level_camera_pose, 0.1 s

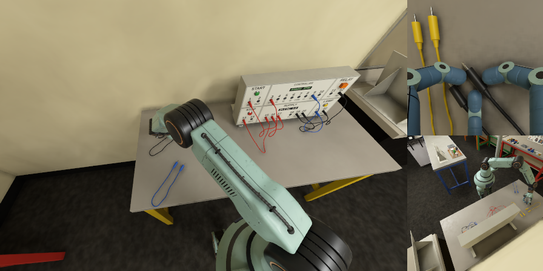R -139 755 561, 29 83 49, -44 56 -70, 23, tips 0 -20 133, 17 8 132, -17 9 132. Base. Head -9 54. Camera 762, 0 81 58, 100 0 0
R465689390529583549456556430023t500500500i500500500m500500500 B500500500 E500500

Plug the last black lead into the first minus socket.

R466689390534583545448556436024t500500501i500503500 E501500
